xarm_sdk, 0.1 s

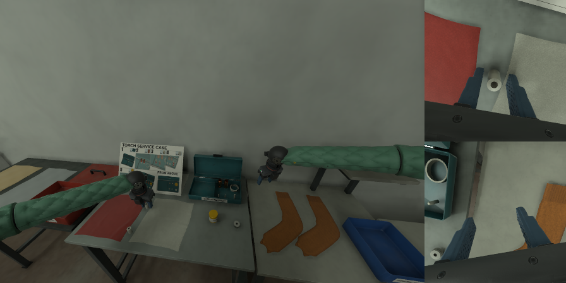R 714 -319 142, 20 6 -98, 26 -97 -1, 59. L 683 336 20, 8 -2 -100, -17 -99 0, 34. Camera 154 -4 718, 87 -4 -49, -5 -100 0
right.set_servo_cartesian([714.3, -318.7, 141.9, -179.6, -12.1, 15.0])
right.set_gripper_position(460)
left.set_servo_cartesian([683.2, 335.7, 20.2, 179.9, -4.8, -9.9])
left.set_gripper_position(263)

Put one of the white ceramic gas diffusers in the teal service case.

right.set_servo_cartesian([714.2, -318.8, 141.9, -179.6, -12.2, 15.1])
left.set_servo_cartesian([683.1, 335.8, 19.8, 179.9, -5.3, -9.9])
left.set_gripper_position(0)
